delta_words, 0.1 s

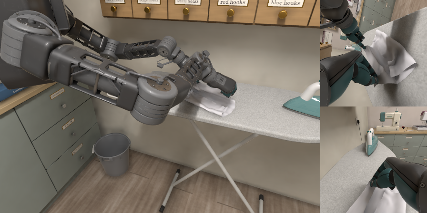R 276 465 789, 30 83 47, 83 1 -56, 0, tips 16 49 124, 16 63 126, 6 45 63, -10 43 56. L 160 468 918, 40 83 39, -68 -1 73, 0, tips 15 -39 125, 17 -53 126, 6 -44 65, -10 -43 58. Base. Camera 1407, -2 56 83, 100 4 0

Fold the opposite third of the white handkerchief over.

R left 17 down 1 near 19 tipaway 7 cw 3 tipright 5 open 1t501513495i502484495m500500500r500500500 L left 16 down 2 near 17 tipaway 6 tipright 6t502485495i501514495m500499499r500500499 B500500500
